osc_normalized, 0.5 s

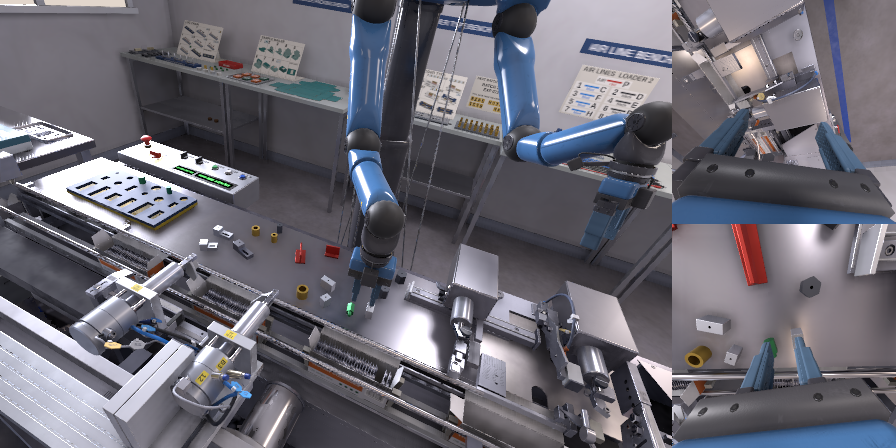R 574 -277 952, -1 0 -100, 44 90 -1, 31. L 662 161 1185, 21 -2 -98, -38 92 -10, 94. Base. Camera 1059 -518 1523, -78 23 -58, 20 97 12

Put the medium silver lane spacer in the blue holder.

[0.073, 0.079, -0.036, 0.000, 0.000, 0.000, 0.33, 0.000, 0.000, 0.000, 0.000, 0.000, 0.000, -1.00, 0.000, 0.000, 0.000]
